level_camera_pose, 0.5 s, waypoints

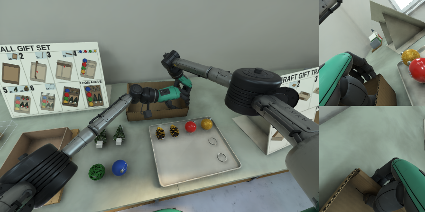R 126 462 554, -13 99 -4, 96 14 25, 5, tips 16 34 124, 21 54 125, 4 53 125, -13 51 121, -27 52 109. L 117 419 414, 59 79 15, -77 61 -17, 33, tips 15 -23 124, 21 -69 125, 4 -72 125, -12 -72 122, -27 -74 109. Base. Head -14 38. Camera 484, 2 71 70, 100 -3 0
R532615388487599496596514525005t500500500i500500500m500500500r500500500l500500500 L529605354559579515423561483033t500500500i500500500m500500500r500500500l500500500 B500500500 E500500

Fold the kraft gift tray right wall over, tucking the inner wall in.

R532616389486599496596514525000t501518494i499490496m500495498r501497499l500498500 L529610354556582513420557481018i500500501m501521495
